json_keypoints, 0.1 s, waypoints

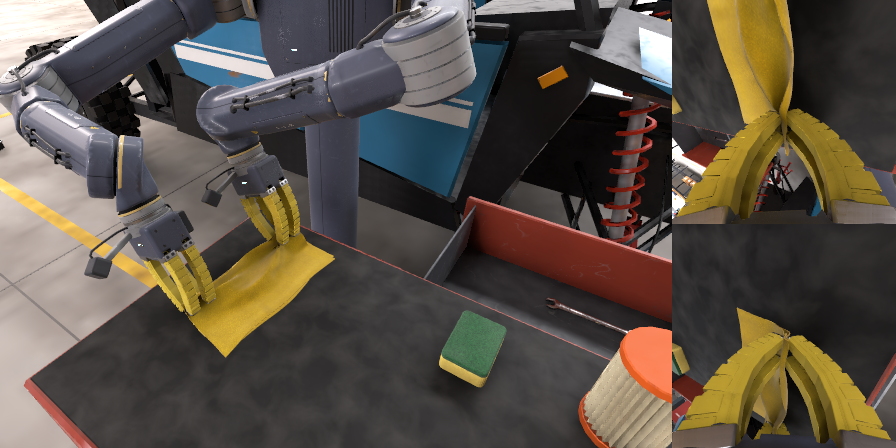R 641 -112 926, 21 38 -90, -43 -79 -44, 2. L 464 -16 926, 21 38 -90, -43 -79 -44, 2. Camera 1038 175 1429, -77 -13 -62, -15 99 -1
{"right": {"points": [615.7, -157.9, 1033.6, 645.3, -103.2, 930.4, 635.9, -120.5, 920.9]}, "left": {"points": [438.5, -62.0, 1034.2, 458.8, -24.6, 921.5, 468.4, -7.2, 931.1]}}

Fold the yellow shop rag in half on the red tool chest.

{"right": {"points": [616.4, -157.3, 1033.9, 654.2, -86.7, 939.4, 627.5, -135.6, 912.4]}, "left": {"points": [438.8, -61.5, 1034.6, 450.5, -40.0, 913.1, 477.4, 9.1, 940.3]}}
